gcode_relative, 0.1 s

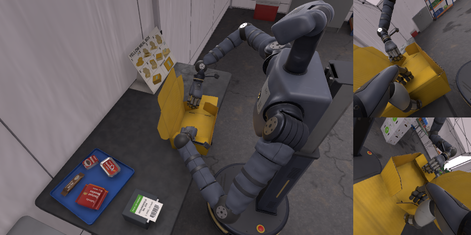R 435 -230 819, 24 10 -97, -21 98 5, 38, tips 15 20 124, 21 72 125, 4 72 125, -12 73 122, -27 74 109. L 392 46 824, 1 -19 -98, 3 98 -19, 61, tips 15 -10 125, 21 -86 126, 4 -86 125, -12 -81 121, -27 -83 109. Base. Camera 272 733 1759, 19 -65 -73, -97 -25 -3

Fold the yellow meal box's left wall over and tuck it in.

T1 G91 G1 X0.0 Y0.0 Z0.0 A0.0 B0.0 C0.0 S30.3
T1 M100 (thumb) 0.0 1.0 0.0
T1 M100 (index) 0.0 -1.3 0.0
T1 M100 (middle) -0.1 -1.6 0.0
T1 M100 (ring) 0.0 -1.7 0.0
T1 M100 (little) 0.0 -1.7 0.0
T2 G91 G1 X0.0 Y0.0 Z0.0 A0.0 B0.0 C0.0 S45.9
